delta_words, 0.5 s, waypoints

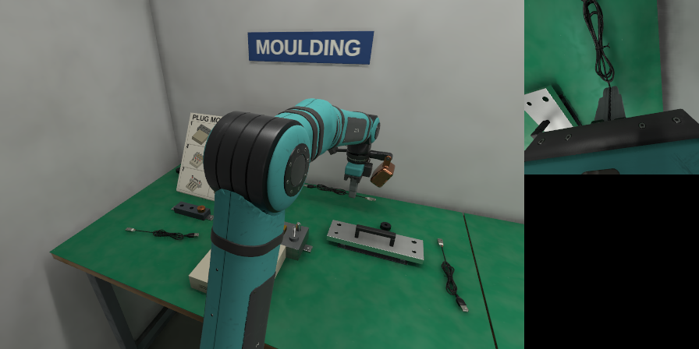R 279 523 803, 0 100 0, 47 0 88, 2. Base. Camera 1382, -2 48 88, 100 3 0

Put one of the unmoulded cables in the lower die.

R left 5 up 58 near 8 tipaway 0 close 2 B500500500
